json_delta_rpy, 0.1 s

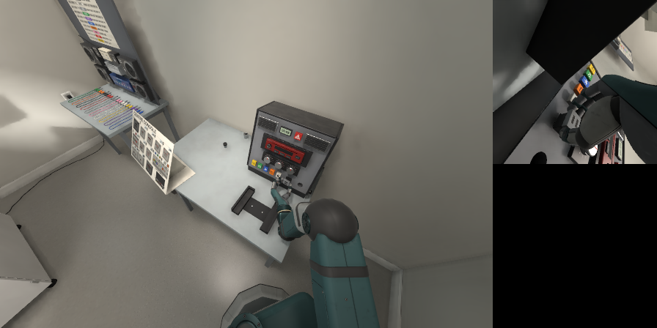R 298 592 91, 83 56 1, -56 83 -1, 27, tips 14 26 124, 21 67 125, 5 68 125. Base. Head 70 51. Camera -34 245 786, 21 59 -78, 94 -33 0

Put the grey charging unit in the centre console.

{"arm": {"position": {"x": -1.7, "y": -2.1, "z": 0.2}, "grip": 0.12, "thumb": {"thumb_x": 1.0, "thumb_y": 0.8, "thumb_z": 0.0}}}
